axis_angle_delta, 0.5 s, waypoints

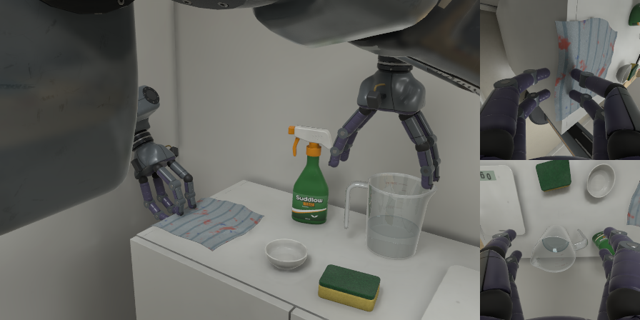R 704 -116 996, 0 0 -100, 0 100 0, 151, tips 22 -87 176, 22 87 176, -22 87 176, -22 -87 176. L 623 340 801, 0 -62 -78, 0 -78 62, 35, tips 22 27 176, 22 -27 176, -22 -28 176, -22 28 176. Camera -94 -369 1290, 76 56 -34, 59 -81 1

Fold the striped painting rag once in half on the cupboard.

right position: 0.0 0.0 0.0
left position: 0.1 -0.4 0.2; rotation: 0.89 -0.31 -0.33 0.4; gripper: 2.1; thumb: 0.0 -0.7 0.0; index: 0.0 0.8 0.0; middle: 0.0 0.8 0.0; ring: 0.0 -0.7 0.0
